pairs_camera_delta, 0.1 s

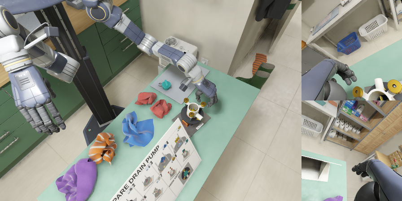R -264 27 540, 7 57 82, 44 72 -53, 96, tips 15 -12 123, 21 106 124, 4 106 125, -13 107 122, -28 104 102. L 262 7 950, 8 56 82, -88 -35 32, 33, tips 15 -23 124, 24 -70 126, 6 -71 125, -10 -40 66, -22 -39 60. Base. Camera 966, -7 -57 -82

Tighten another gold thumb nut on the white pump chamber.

R: position x=+0 y=+0 z=+0 | L: position x=+0 y=+0 z=+2 rotation rx=+0.1 ry=+0.0 rz=+0.1 grip=-9 thumb thumb_x=+1 thumb_y=-8 thumb_z=-1 index index_x=-1 index_y=+5 index_z=-1 middle middle_x=+0 middle_y=+4 middle_z=-1 ring ring_x=+0 ring_y=+0 ring_z=-2 little little_x=+1 little_y=-1 little_z=-2 | base forward=+0 left=+0 turn_left=+0.0
